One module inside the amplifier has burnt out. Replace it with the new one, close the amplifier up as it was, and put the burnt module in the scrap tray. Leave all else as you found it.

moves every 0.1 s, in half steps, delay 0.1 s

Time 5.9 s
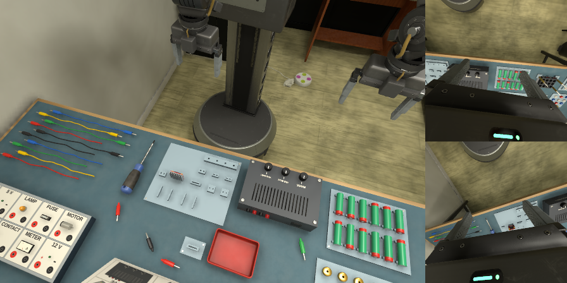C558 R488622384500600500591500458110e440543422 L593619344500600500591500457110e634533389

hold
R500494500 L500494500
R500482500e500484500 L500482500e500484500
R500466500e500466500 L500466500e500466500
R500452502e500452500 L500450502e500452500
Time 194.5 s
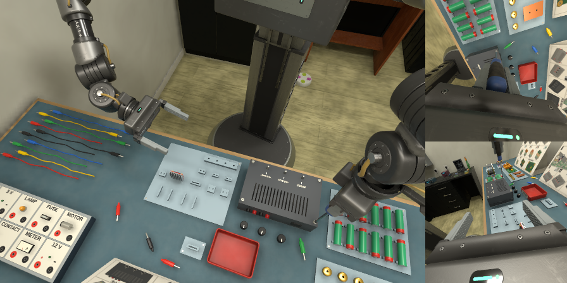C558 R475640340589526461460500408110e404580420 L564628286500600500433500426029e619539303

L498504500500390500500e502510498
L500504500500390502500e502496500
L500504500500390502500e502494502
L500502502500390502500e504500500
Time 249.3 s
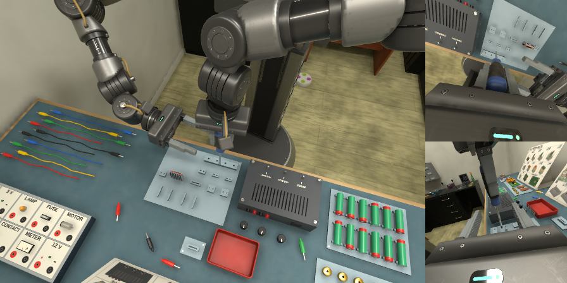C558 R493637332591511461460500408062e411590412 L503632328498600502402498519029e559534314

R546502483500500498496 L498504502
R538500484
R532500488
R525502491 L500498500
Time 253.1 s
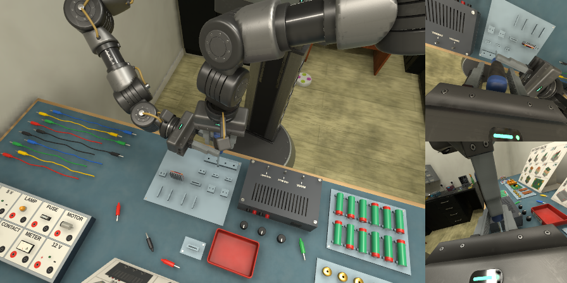C558 R505638327591509460460500408027e417594405 L503633328498600502402497520050e558536314

L504460500
L506450501
L504446500
L500448500
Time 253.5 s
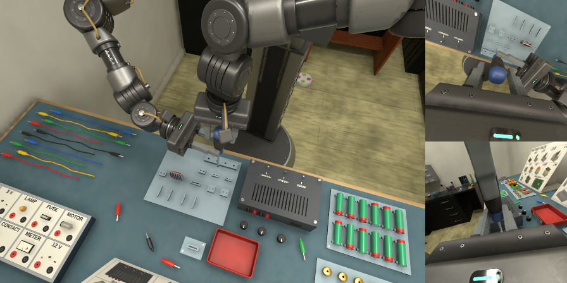C558 R505638327591509460460500408027e417594405 L504625328498600502402497520050e560531315

L498454500
L500460498
L500470498
L500480498
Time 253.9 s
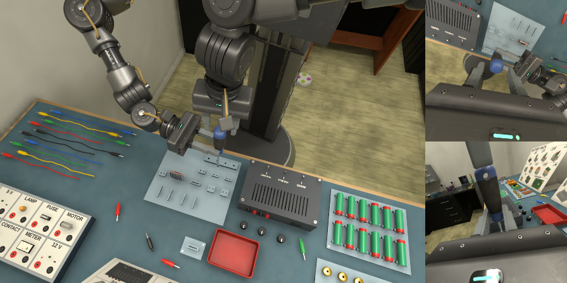C558 R504638327591509460460500408027e417594405 L503616328498600502402497520050e562525316

hold
hold
L500500500
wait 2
R492500499504506502500 L506500501500500500503
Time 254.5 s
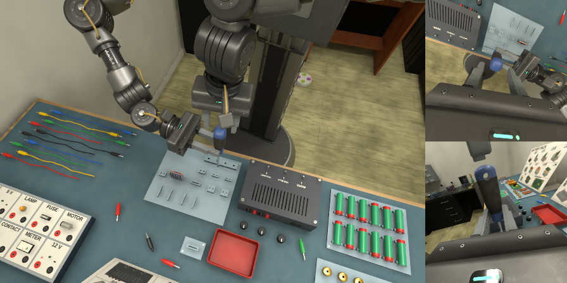C558 R504638327591509460460500408027e417594405 L503615328498600502402497520050e563524317

R482502498507512507500 L514502502500502500494
R468504494511520511500 L524506501500504500500
R461504491512524514500 L530508502498506500487
R455504493516526516500 L534510500498506498500
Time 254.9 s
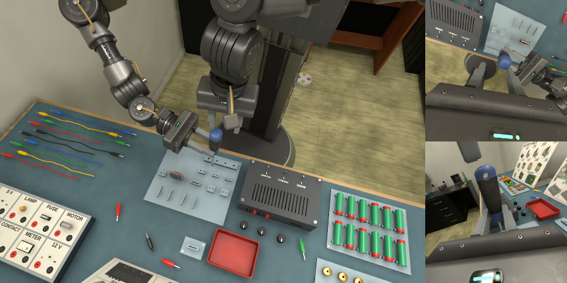C558 R501638327588515454453502412027e415592407 L506615328498600502402497521045e565524316

R454504495516528516500e474458519 L532510500498508498496e519494494
R454504496516528518500 L530510500500508498500
R454506498516528518500 L530510500500506498497
R454506498516528516500 L532514500498506498500
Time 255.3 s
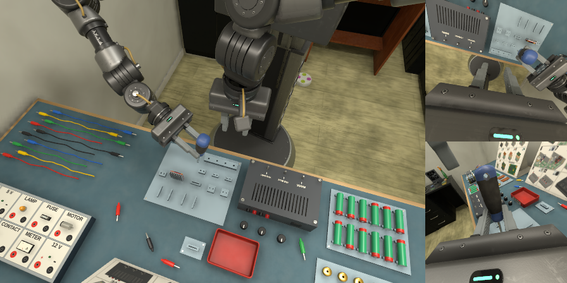C558 R491639326574531440435505424027e410584411 L513618328499600501404499527033e568523314

R454504498516528516500 L530516502498506498497
R452504496516528516500 L526516503498506500500
R450504494516528516500 L522518505500506500500
R450506494516528516500 L520522504
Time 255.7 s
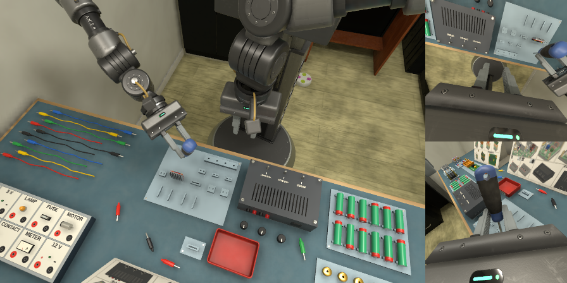C558 R481641325557546432421506438027e406578414 L518621328500600500405500530030e572525313

R450506496518528518500 L516526504
R452508500518528518500 L516528504
R452506500516528516500 L514530504500500500497
R455512503519526512500e508462483 L512532503500500500507
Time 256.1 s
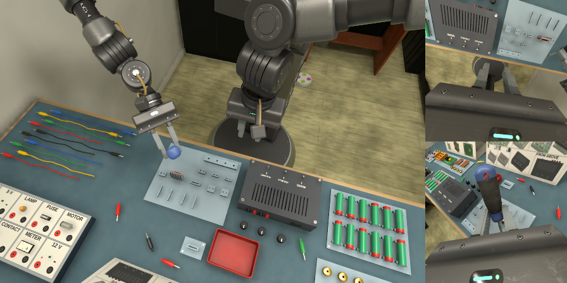C558 R472642325537559429411502455027e406571414 L521626329500600500405500532030e573528311

R457518503523526509500 L510534503
R459524503526526505500 L508534503
R462528501526526503500 L510534503
R461530503528524501500 L508532503
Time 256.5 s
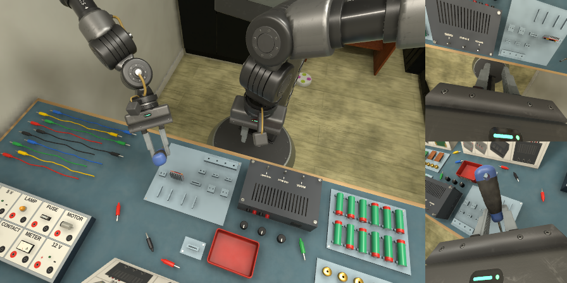C558 R463646325522571433404503472027e408564410 L523633329500600500405500532027e573532309

R459532505528524501500 L508530503
R459530507528524503500 L506530503500500500503
R461530507528524503500 L507530505500500500497
R463530508528524501500 L507532505e494518497
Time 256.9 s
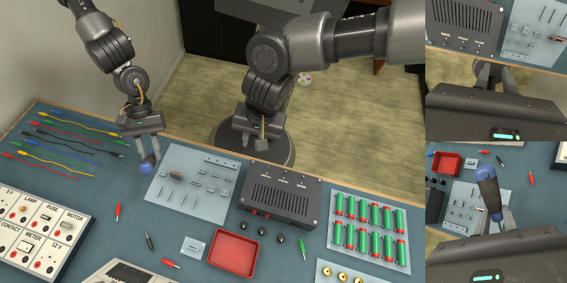C558 R455652327511583445401506489027e411562405 L525639330500600500405500532029e572537307

R463532508528524501500 L509534505500500500493
R463530508526524501500 L510532503
R463530506528524503500 L510532503
R463530506528524503500 L510532503
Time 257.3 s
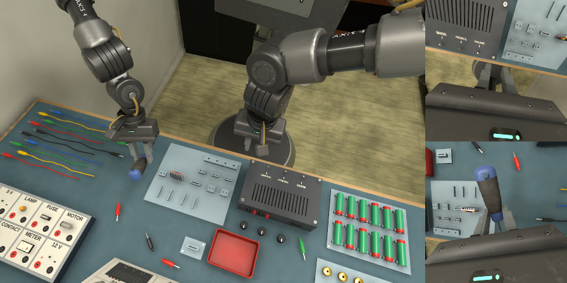C558 R448658328503592461400507507027e415561399 L526645331500600500405500532023e571542306

R465530506528524503500 L510534501
R465530506528526501500 L508534501
R467530506528524501500 L506532501500500500503
R473538507528518499500 L502532500
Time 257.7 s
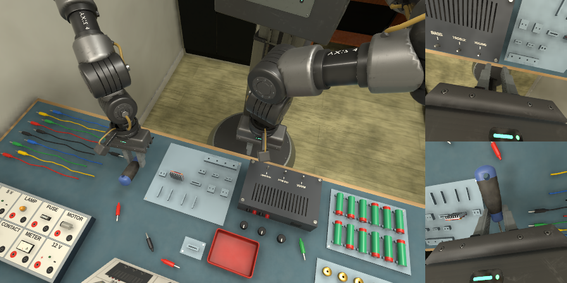C558 R441664329497598479403503525027e421563392 L528652331500600500405500532023e571547305

R483548508527510497500 L500530498
R493552507525504495500 L500528498500500500496
R500548504519502494500 L500524498
R502538500510500497500 L502520500
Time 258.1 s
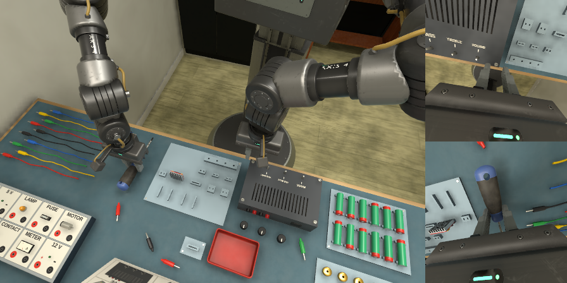C558 R438674331499600497405500531027e429569385 L528658330500600500405500532025e571552305

R502530500 L502514502
R502514500 L500506502
L500502502
hold
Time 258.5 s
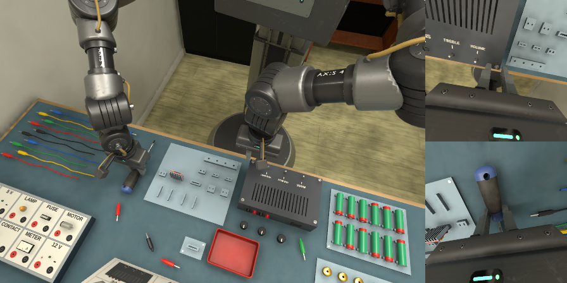C558 R438679331500600500405500531027e434575382 L528660330500600500405500532022e570555304

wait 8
R500500500500500500525
hold
hold
hold
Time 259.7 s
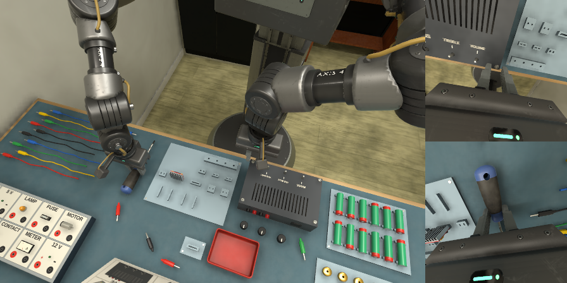C558 R438679331500600500405500531032e434575382 L528661331500600500405500532022e570555304

hold
hold
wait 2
R502488502 L500502500500500500503
R502474502 L498506500500500500497
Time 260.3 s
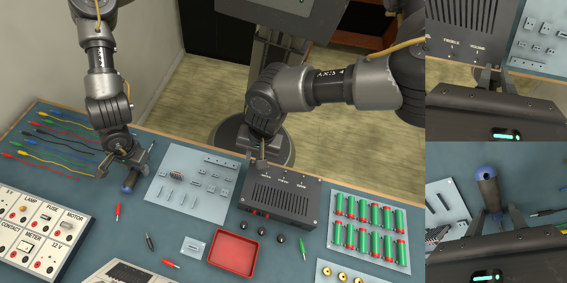C558 R438679331500600500405500531052e434575382 L528661331500600500405500532022e570555304

R500454502e488460503 L498510500
R500444502e488452503 L498510500498500500494
R500438502 L500508500
R500438500 L500506502
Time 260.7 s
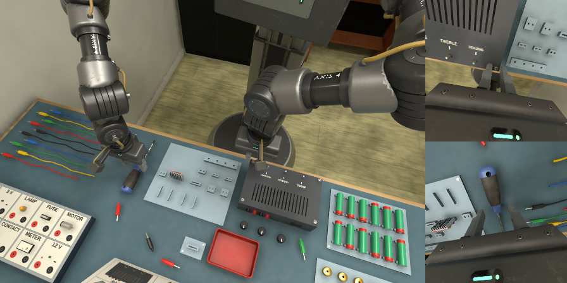C558 R438670331500600499405500531052e431568383 L528662330500600500405500532018e570556305

R498440500 L500504502
R500444496
R502444498
R502440496
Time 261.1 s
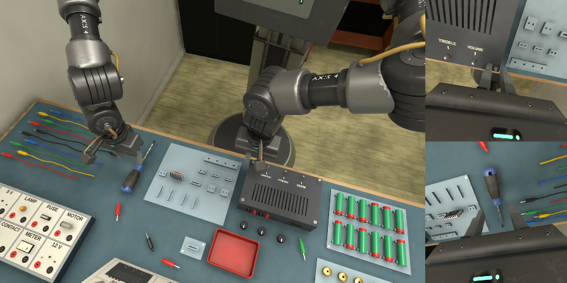C558 R438660331500600499405500531052e430560385 L528663331500600500405500532018e569557305

R500444500
R500454502 L500500500
R500468504 Le500494500
R502480502
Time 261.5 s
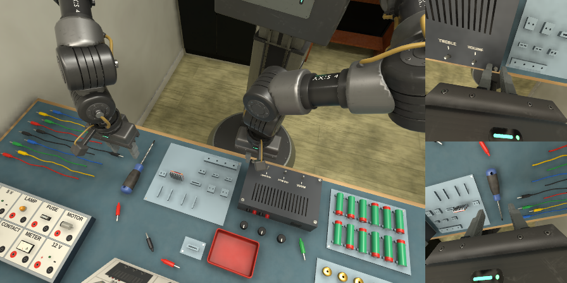C558 R438648331500600499405500531052e429552386 L528663331500600500405500532018e569557305

R502490502
R500494500
hold
R500500500
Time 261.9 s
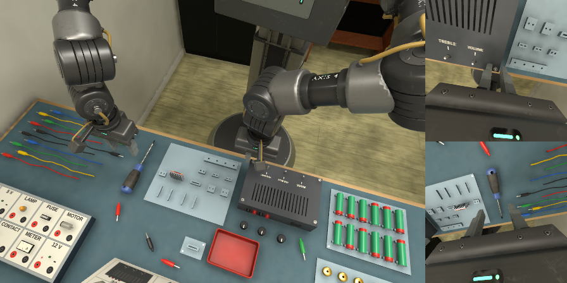C558 R438646331500600500405500531052e429550387 L528663331500600500405500532018e569557305

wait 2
L500500500500500500496
hold
L500500500500500500496
hold
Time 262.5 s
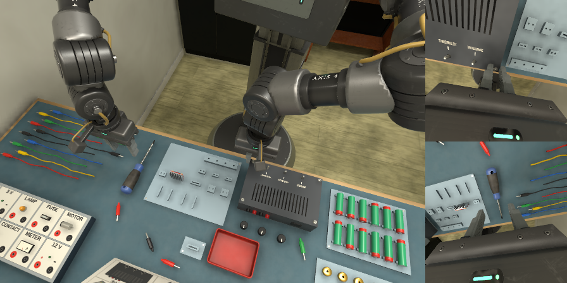C558 R438646331500600500405500531052e429551387 L528663330500600500405500532014e569557305

L500500500500500500497
hold
hold
hold
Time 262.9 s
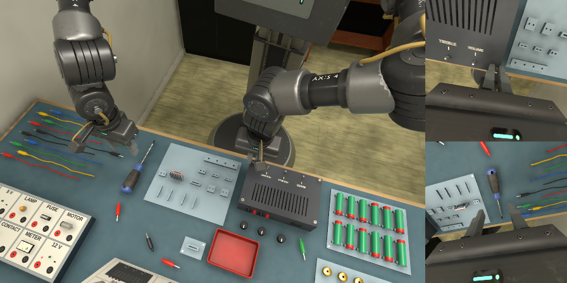C558 R438646331500600500405500531052e429551387 L528663330500600500405500532008e569557305

L500498502500500500497
hold
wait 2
L500496502
L500490502
